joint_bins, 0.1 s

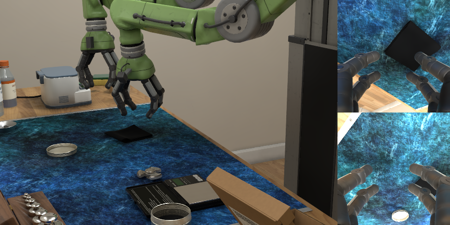R joints 46 -24 74 45 143 123 -46, 355 -451 111, 2 13 -99, -74 67 7, 56, tips 18 -40 147, 18 32 147, -18 32 147, -18 -34 147. L joints -57 14 23 59 154 114 -22, 305 -243 80, -13 -14 -98, 73 -68 0, 53, tips 18 40 147, 18 -30 147, -18 -30 147, -18 30 147. Torso joints 772. Camera 707 982 439, -35 -90 -28, -93 37 -2

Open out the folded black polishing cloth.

127 131 125 124 130 125 118 93 128 125 128 128 124 127 128 124 127 128 131 127 127 132 123 125 134 120 138 73 128 124 128 128 126 128 128 126 128 128 130 128 128
